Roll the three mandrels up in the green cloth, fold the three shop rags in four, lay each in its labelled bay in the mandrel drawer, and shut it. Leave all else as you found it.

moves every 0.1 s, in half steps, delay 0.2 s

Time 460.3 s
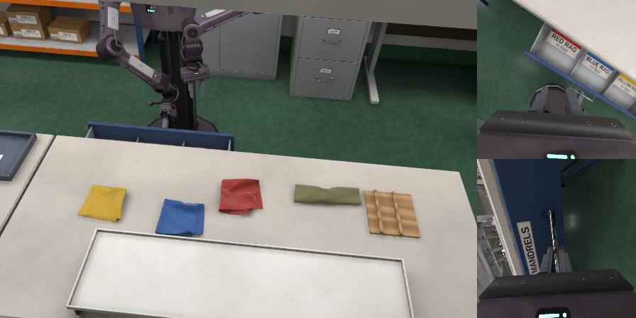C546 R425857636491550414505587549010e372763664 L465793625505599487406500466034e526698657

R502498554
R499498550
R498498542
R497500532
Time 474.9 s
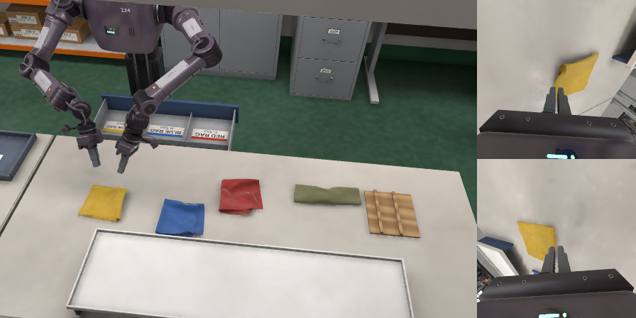C546 R376814534519585451515546587006e308763624 L397815528464585461484453413004e476722598

R510522445500504498500 L497520456500504500500
R503522453500504500500 L500520462
R500524462498504500500 L501522468498502500500
R499526472 L499520474498502500500
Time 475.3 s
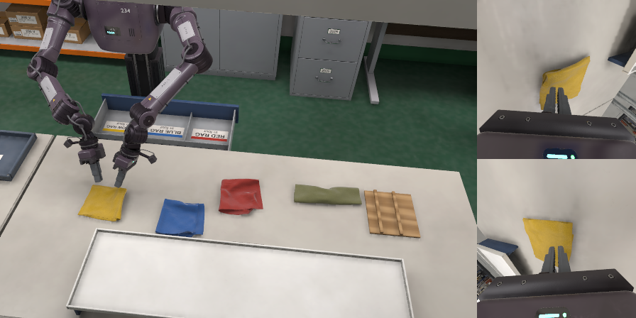C546 R379819523518585451518546587006e318759618 L396820518463585462481454413004e467726595

R498522482498502500500 L498520484
R497520490 L497518492
R498518498 L500518498
R498518502 L500516502
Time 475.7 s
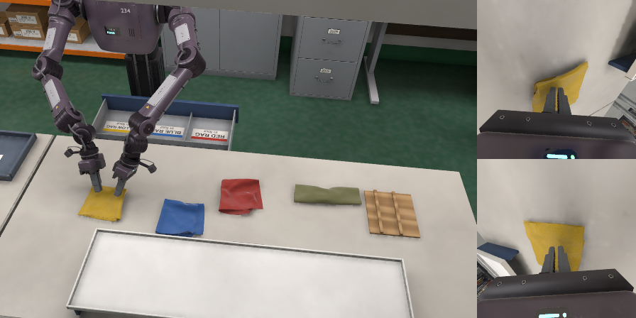C546 R379825518517585450519547586006e322758616 L396825514463585462481453414004e462730595

R498518504 L500514502
R500512504 L500512502
R500508502 L498508502
hold
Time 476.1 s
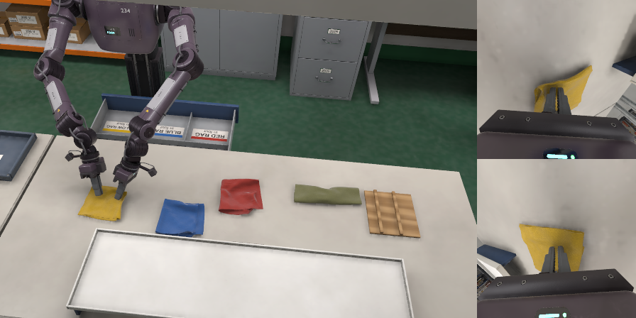C546 R379828517517585450520547586005e323759616 L396828513463585462481453414004e461732595

L500506502
hold
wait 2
R499508506 L501506506
R497508508 L501508508
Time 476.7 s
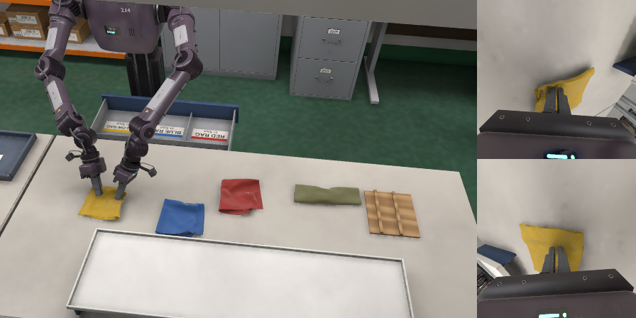C546 R379828517517585449520547586005e324759616 L396828513463584462481453414003e460733595

R495508513502500500500 L499508514
R494510521 L498508522
R493510529502500500503 L495508529
R489508533 L494508535e506496501
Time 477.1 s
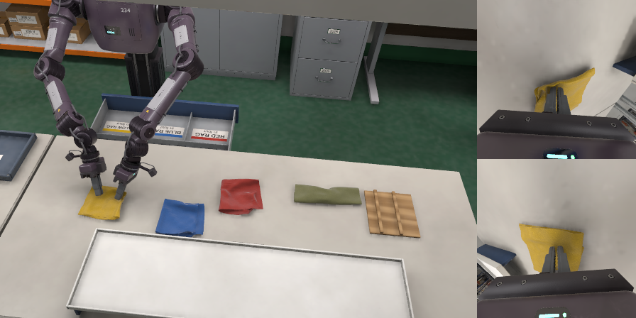C546 R378828519517585449520547586004e322760617 L396828515463584461481452414003e462732595

R490510535502498502500 L494506537
R490510535 L496506535502498500500
R490510535 L496506535
R491510533502498500500 L496506535
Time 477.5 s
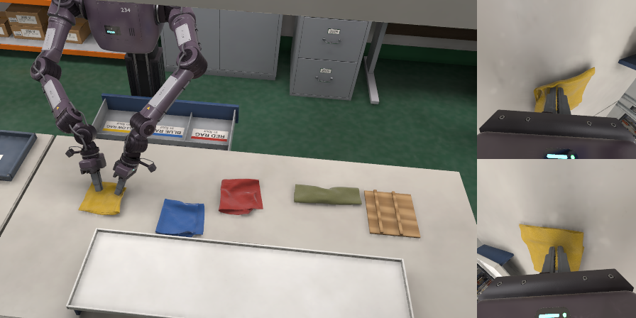C546 R377828525517584449519547586004e316762621 L395828521463584461481452414003e466731596

R491510527 L497506528
R492510521 L496506522
R493510515
hold
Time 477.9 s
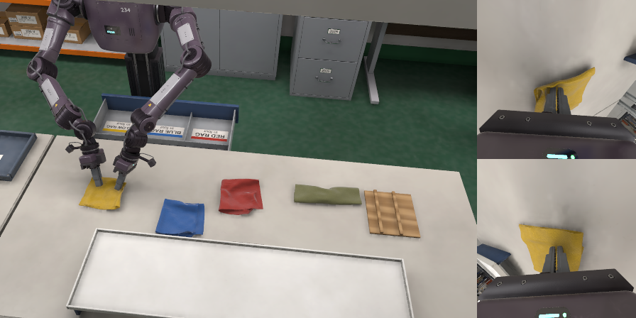C546 R376828530518584449519548586004e312764624 L394828526463584461482452414003e469730596

L501506506
hold
L501506506
R493508515 L497506514502498498500
R491508525502498502500 L495508527
